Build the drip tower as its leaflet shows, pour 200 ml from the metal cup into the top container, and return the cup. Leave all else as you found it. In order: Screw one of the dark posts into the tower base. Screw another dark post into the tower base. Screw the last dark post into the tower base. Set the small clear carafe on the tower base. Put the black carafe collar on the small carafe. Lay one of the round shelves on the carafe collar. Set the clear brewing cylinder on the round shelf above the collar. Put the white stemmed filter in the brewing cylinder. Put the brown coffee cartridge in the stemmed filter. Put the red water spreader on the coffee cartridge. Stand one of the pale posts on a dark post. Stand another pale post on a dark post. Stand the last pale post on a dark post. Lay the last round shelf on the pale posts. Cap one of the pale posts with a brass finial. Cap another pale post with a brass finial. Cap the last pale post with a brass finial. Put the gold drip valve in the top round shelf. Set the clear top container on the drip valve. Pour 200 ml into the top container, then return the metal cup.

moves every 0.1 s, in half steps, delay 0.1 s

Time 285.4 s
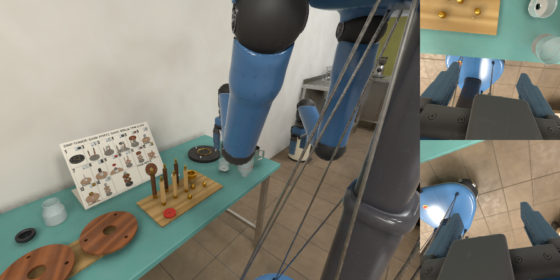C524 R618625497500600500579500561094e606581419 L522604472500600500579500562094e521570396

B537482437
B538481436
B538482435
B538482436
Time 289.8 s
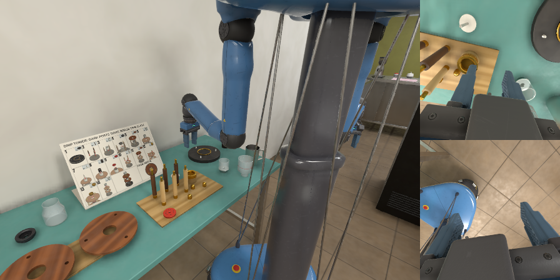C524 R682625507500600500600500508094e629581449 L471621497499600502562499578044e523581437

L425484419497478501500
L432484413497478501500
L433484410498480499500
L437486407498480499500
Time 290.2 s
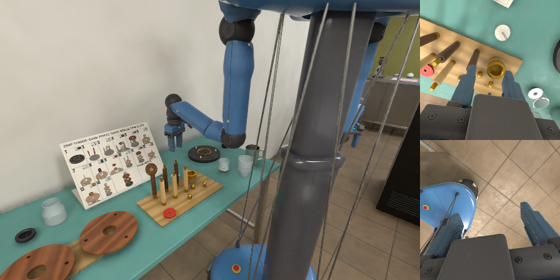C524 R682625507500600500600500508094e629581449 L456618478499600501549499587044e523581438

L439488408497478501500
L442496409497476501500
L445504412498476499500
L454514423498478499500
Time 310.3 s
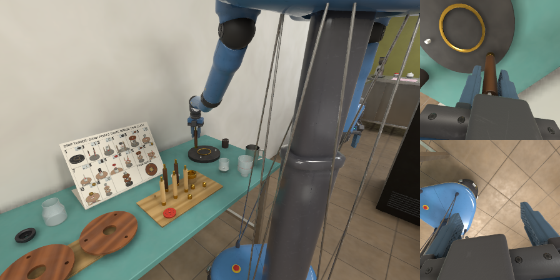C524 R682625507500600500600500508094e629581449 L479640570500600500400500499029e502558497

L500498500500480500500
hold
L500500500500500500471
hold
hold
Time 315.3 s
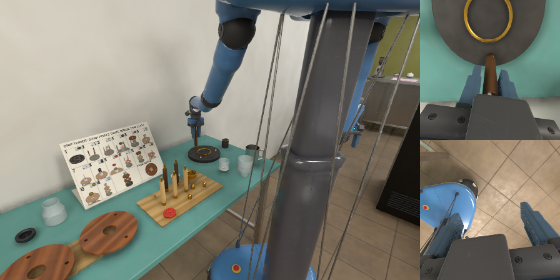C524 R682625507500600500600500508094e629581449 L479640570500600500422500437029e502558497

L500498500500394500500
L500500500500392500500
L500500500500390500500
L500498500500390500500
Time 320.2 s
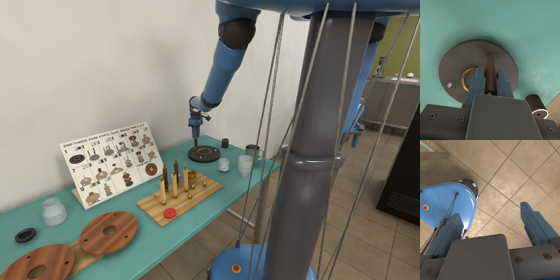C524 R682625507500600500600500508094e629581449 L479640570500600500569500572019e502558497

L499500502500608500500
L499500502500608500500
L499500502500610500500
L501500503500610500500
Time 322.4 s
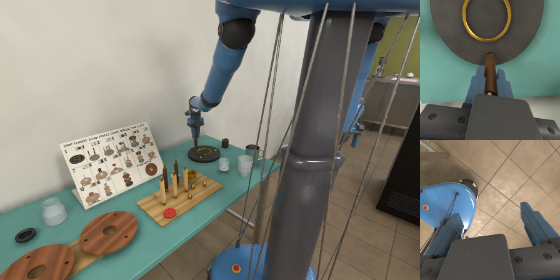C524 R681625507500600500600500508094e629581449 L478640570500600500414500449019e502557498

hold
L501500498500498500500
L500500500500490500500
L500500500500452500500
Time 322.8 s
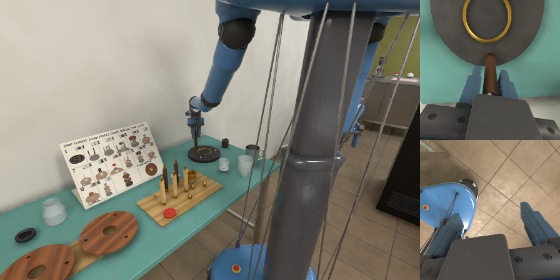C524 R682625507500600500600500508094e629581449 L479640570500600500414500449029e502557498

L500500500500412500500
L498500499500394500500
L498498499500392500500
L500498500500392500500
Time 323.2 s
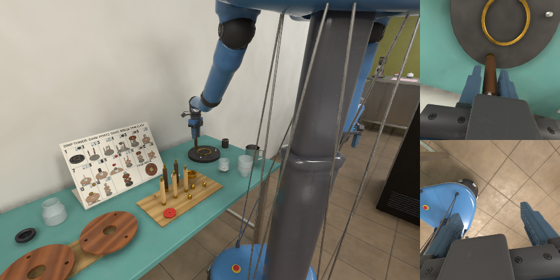C524 R682625507500600500600500508094e629581449 L479641570500600500463500407029e502557498

L500500500500390500500
L500500500500390500500
L500498500499390502500
L501500498500390500500
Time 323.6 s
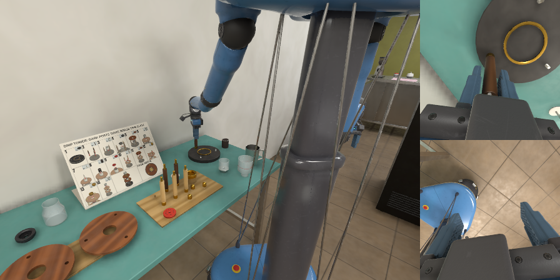C524 R682625507500600500600500508094e629581449 L479640570500600500544500410029e502557498

L500500500500392500500
L500500500500392500500
L500498500500390500500
L501500498500390500500
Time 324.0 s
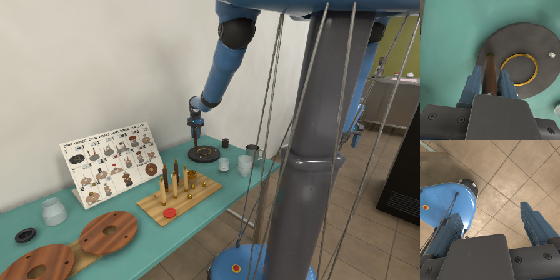C524 R682625507500600500600500508094e629581449 L479640570500600500596500473029e502557498

L500500500500392500500
L500500500500392500500
L500498500500390500500
L500498500500390500500
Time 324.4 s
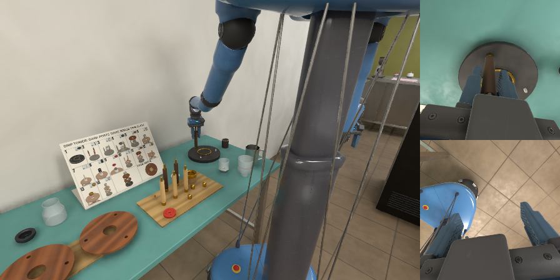C524 R682625507500600500600500508094e629581449 L479641570500600500585500553029e502557498

L500498500500390500500
L500500500500392500500
L500500500500392500500
L500500500502392501500
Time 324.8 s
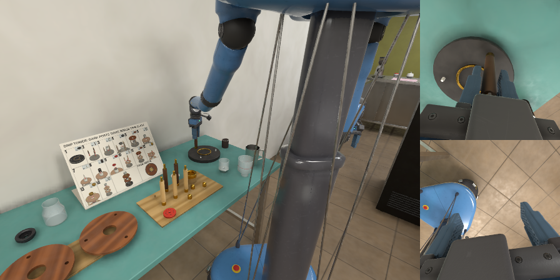C524 R682625507500600500600500508094e629581449 L479641570500600499518501598029e502557498

L500498500502390501500
L500498500500390500500
L501500498500390500500
L500500500500392500500
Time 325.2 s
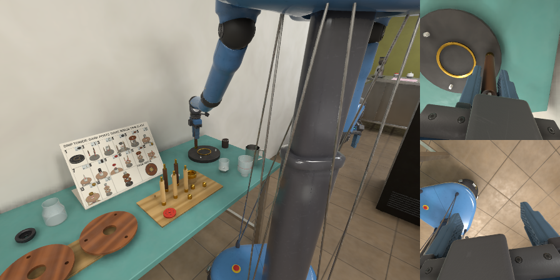C524 R682625507500600500600500508094e629581449 L479640570500600500439500579029e502557498

L500500500500392500500
L500500500500390500500
L500500500500398500500
L500498500500438500500
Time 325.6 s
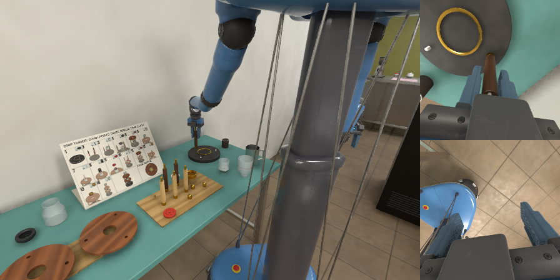C524 R682625507500600500600500508094e629581449 L479641570500600500400500509029e502557498

L500498500502478501500
hold
L501500498500500500471
hold
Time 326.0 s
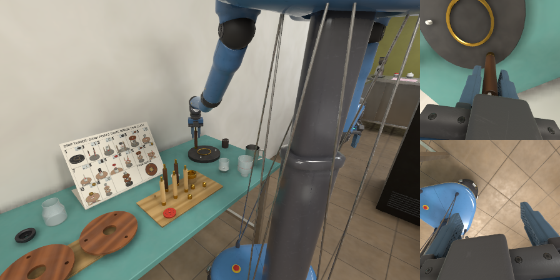C524 R682625507500600500600500508094e629581449 L479640570500600501401500490029e502558497

hold
hold
hold
hold
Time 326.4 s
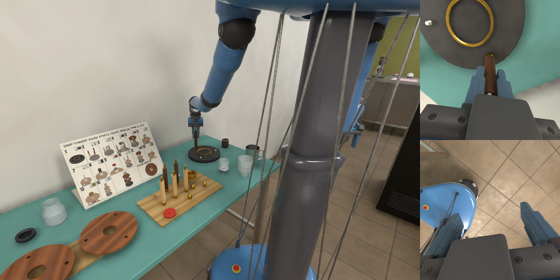C524 R681625507500600500600500508094e629581449 L479640570500600500401500490019e502558497

L500500500500508500500
L500500500500548500500
L500500500500588500500
L500500500500606500500
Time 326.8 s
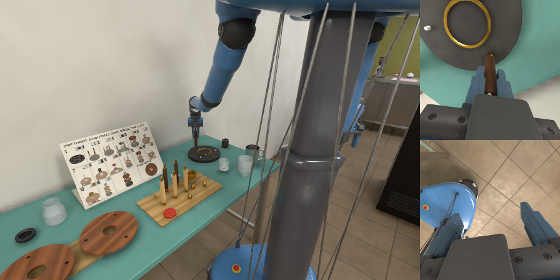C524 R682625507500600500600500508094e629581449 L479640570500600500401500515019e502557497

L500500500500608500500
L500500500500608500500
L500500500500610500500
L500500500500610500500
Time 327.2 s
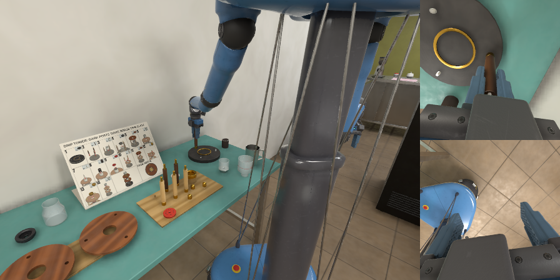C524 R682625507500600500600500508094e629581449 L479640570500600500444500583019e502557498

L500500500500610500500
L500500500500610500500
L500500500500608500500
L500500500500608500500
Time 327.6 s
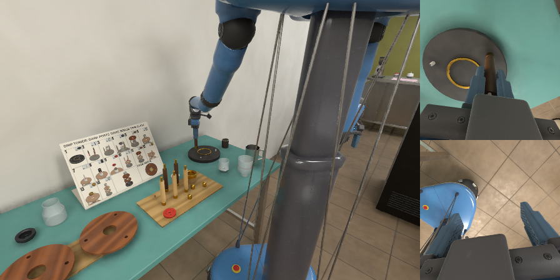C524 R682625507500600500600500508094e629581449 L479640570500600500524500597019e502557498

L500500500500610500500
L500500500500610500500
L500500500500610500500
L500500500500610500500
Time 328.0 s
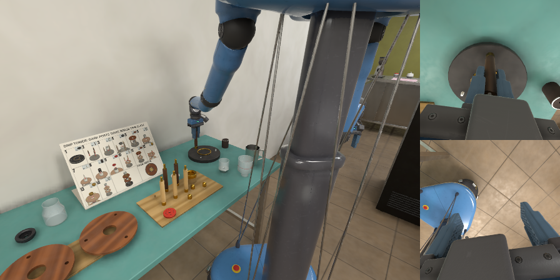C524 R682625507500600500600500508094e629581449 L479641570500600500588500547019e502557498

L502500501500610500500
L502500501500608500500
L500500500500608500500
L500500500500610500500
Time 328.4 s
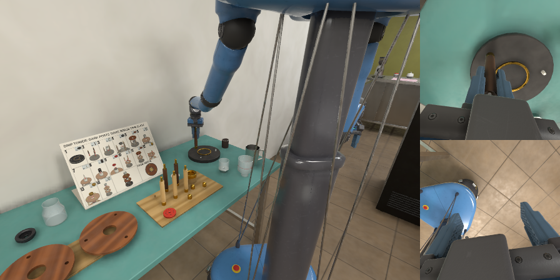C524 R681625507500600500600500508094e629581449 L478641570500600500594500467019e502557498

L502500501500610500500
L502500501500610500500
L502500501500610500500
L502500501500610500500
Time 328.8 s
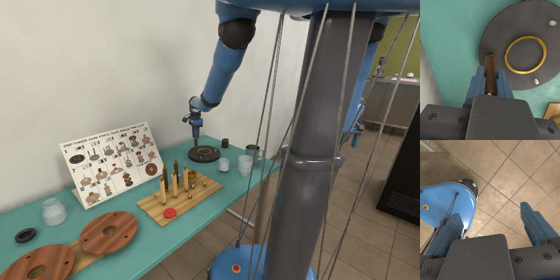C524 R681625507500600500600500508094e629581449 L478641570500600500538500408019e502557498

L502500501500610500500
L500500500500610500500
L499500502500610500500
L499500502500612500500
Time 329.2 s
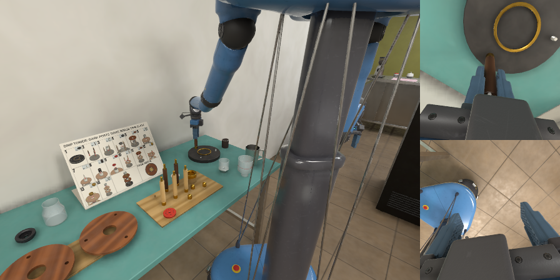C524 R682625507500600500600500508094e629581449 L479641570500600500458500409020e502557498

L499500502500604500500
L500500500500566500500
hold
hold
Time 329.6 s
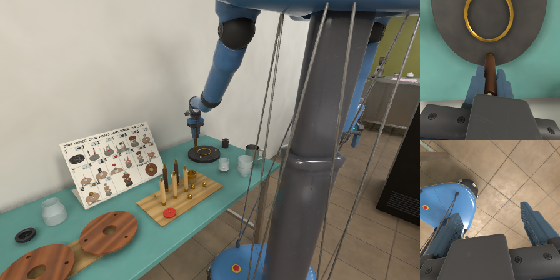C524 R681625507500600500600500508094e629581449 L478641570500600500415500448019e502558497

hold
L502500501500502500518
hold
hold
hold
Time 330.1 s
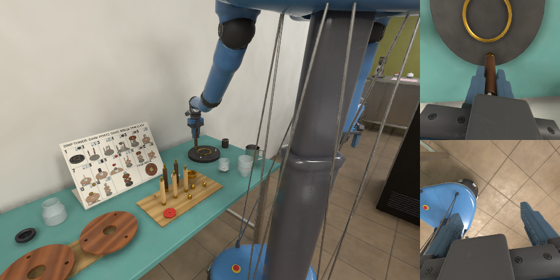C524 R681625507500600500600500508094e629581449 L479641570500600500414500448026e502558497

L500500500
hold
L498500499500476500500
L498500499500432500500
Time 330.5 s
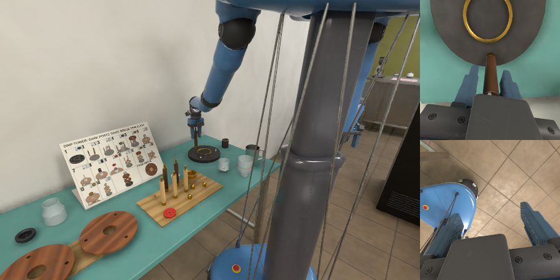C524 R682625507500600500600500508094e629581449 L479641570500600500415500447037e502557498

L500498500500402500500
L500498500500392500500
L500486500500416500500
L500462500500460500500
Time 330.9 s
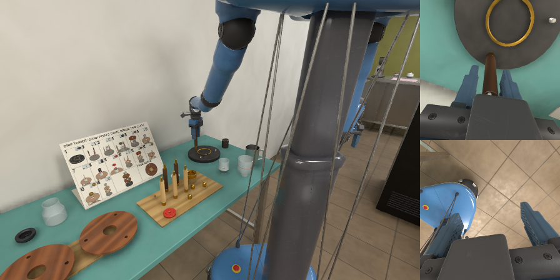C524 R682625507500600500600500508094e629581449 L479640570500600500470500405037e503558497

L501436498
L501414498
L496414494500498500500
L488432488500490500500
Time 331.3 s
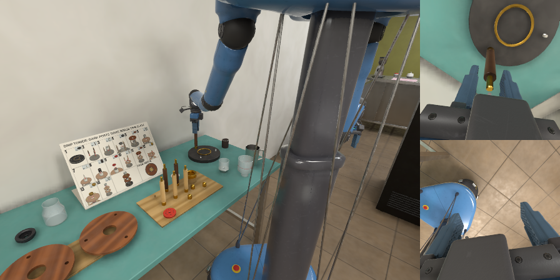C524 R682625507500600500600500508094e629581449 L479625570500600501480501402037e504561493

L468454472497482501507
L443470448499474502500
L428484429499466502500
L425496419499464502500
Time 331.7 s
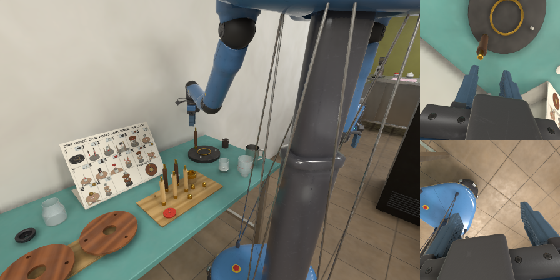C524 R682625507500600500600500508094e629581449 L470616561498600501497500400044e501565486

L427502414499464502500
L433508410499464502500
L444514405499464502500
L454518403497464501500
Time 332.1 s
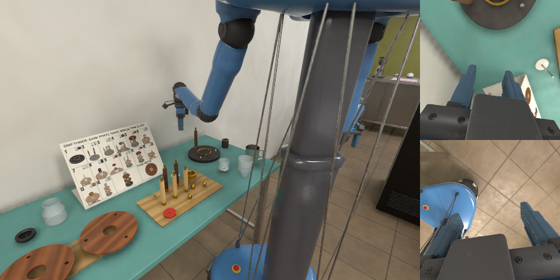C524 R681625507500600500600500508094e629581449 L454617542497600500525501403044e499571474

L464518399498462499500
L474518394500462500500
L484514392500464500500
L491510390500464500500
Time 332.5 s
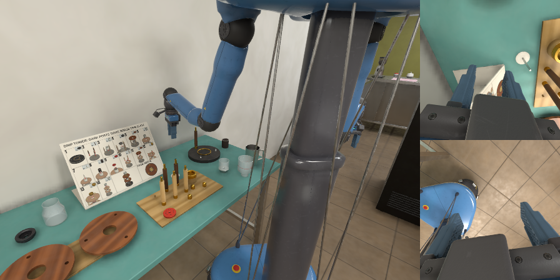C524 R682625507500600500600500508094e629581449 L448621519498600499551500414044e503577459

L496504390498462499500
L500500390498462499500
L502496390500464500500
L505496389500464500500
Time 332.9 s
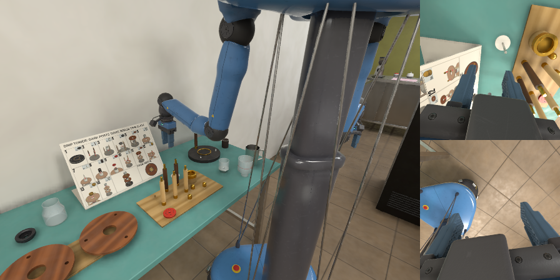C524 R682625507500600500600500508094e629581449 L447621495499600499573500432044e511580447

L506496392498464499500
L505496394498464499500
L505500405500468500500
L504506422501472498500
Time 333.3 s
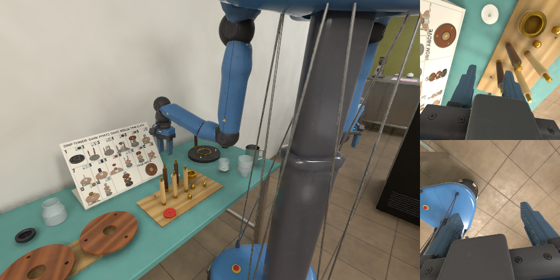C524 R682625507500600500600500508094e629581449 L449620471499600499589500455044e521581440

L504512443500478500500
L501518466500484500500
L500516485498490499500
hold
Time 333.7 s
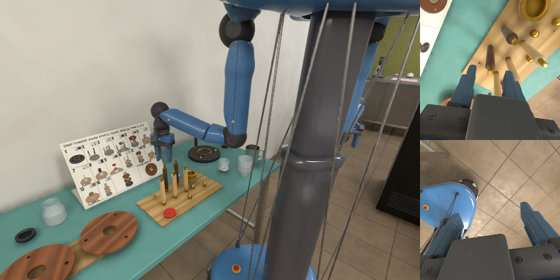C524 R682625507500600500600500508094e629581449 L449623460500600500595500469044e525581439

hold
L500500500
hold
L500510500
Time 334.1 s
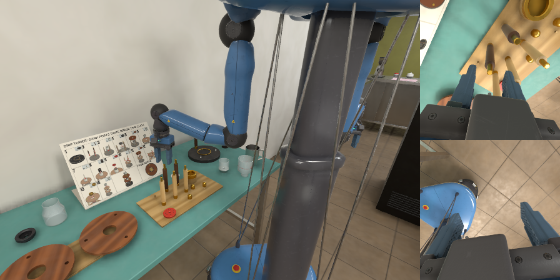C524 R682625507500600500600500508094e629581449 L449624460500600500595500470044e525581438

L500526500
L501544498
L501558498
L501558498
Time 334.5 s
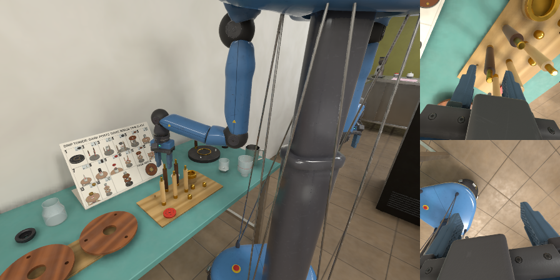C524 R682625507500600500600500508094e629581449 L449633460500600499595500470044e526581438

L501550498
L500540500
L500530500
L500518500
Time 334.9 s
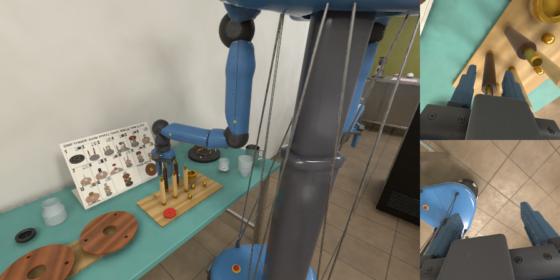C524 R682625507500600500600500508094e629581449 L449642460500600499595500470044e526581438

hold
hold
L500498500502500501460
L500500500502500501460
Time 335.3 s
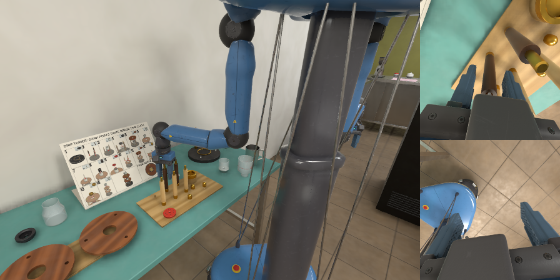C524 R682625507500600500600500508094e629581449 L449643460500600500595500470044e526581438

L500500500500500500460
hold
hold
L500500500500500500469
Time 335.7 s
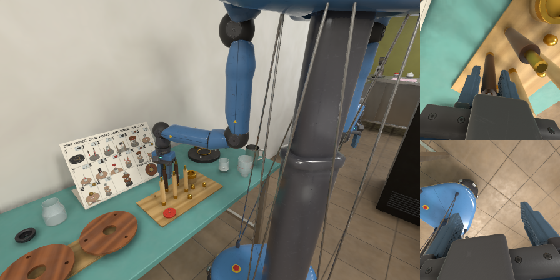C524 R682625507500600500600500508094e629581449 L449643460500600500595500470020e526581438

hold
hold
L500496500
L500478500
L500454500
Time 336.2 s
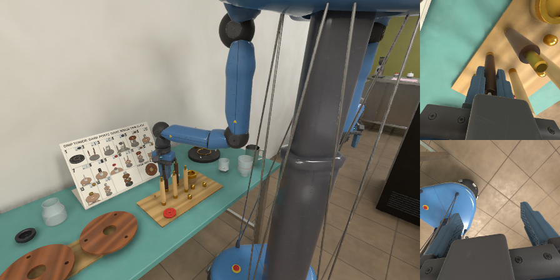C524 R682625507500600500600500508094e629581449 L450643460500600500595500470019e527581438

L500434500
L498426506
L493436527505498498500
L486450555508496497500
